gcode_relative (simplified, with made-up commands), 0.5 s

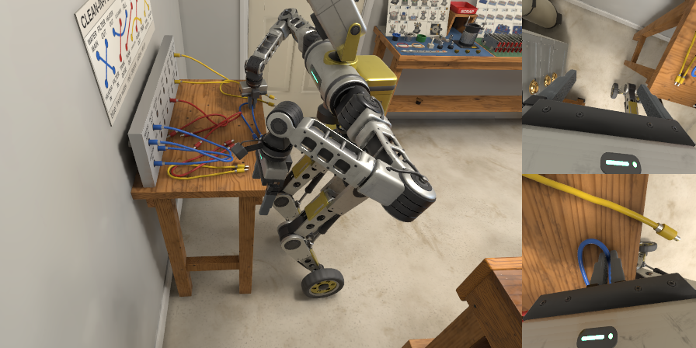R 259 -345 798, 2 -17 -99, -99 -14 0, 7. L 337 380 1012, 20 0 -98, 0 -100 0, 110. Base. Camera 442 920 1590, -14 -71 -69, -99 15 4

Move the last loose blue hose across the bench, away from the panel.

T1 G91 G1 X-0.4 Y0.0 Z0.0 A-0.3 B-0.4 C-0.4 S26.3
